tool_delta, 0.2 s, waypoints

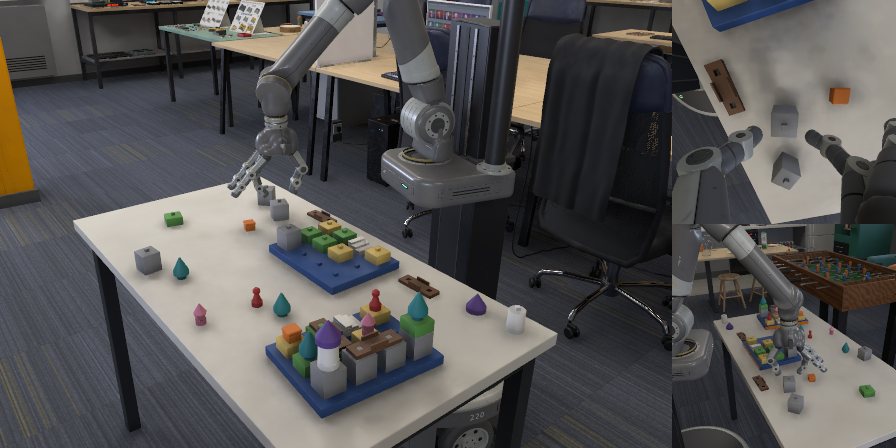R -157 595 1532, 0 100 0, -94 0 -33, 57, tips 0 -41 176, 30 125 157, 0 39 178, -30 124 157. Base. Camera 684, 0 42 91, 100 0 0

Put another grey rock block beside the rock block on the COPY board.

R500500511500500500501t500500500i500500500m500500500r500499500 B500500500
